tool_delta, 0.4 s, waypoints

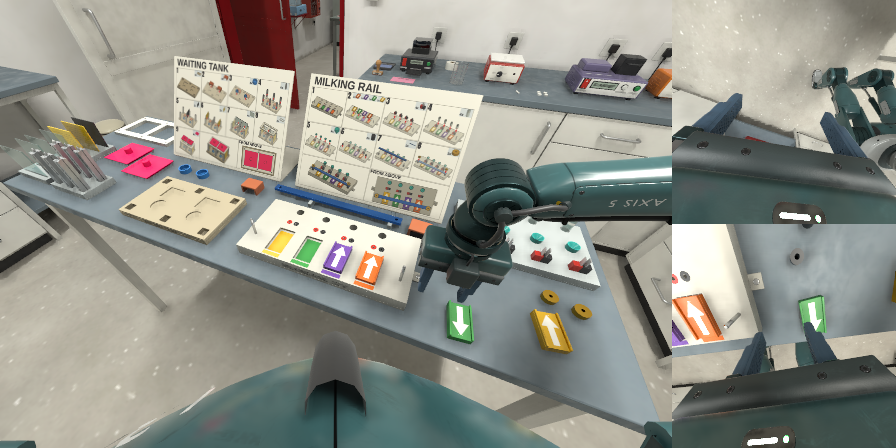R 181 394 234, -1 100 0, 95 1 -30, 54. L -472 268 106, 0 100 0, 98 0 -19, 110. Base. Head 0 45. Camera 474, 0 71 70, 100 0 0

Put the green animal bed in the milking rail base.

R488549532499500498500 L500500500500500500500
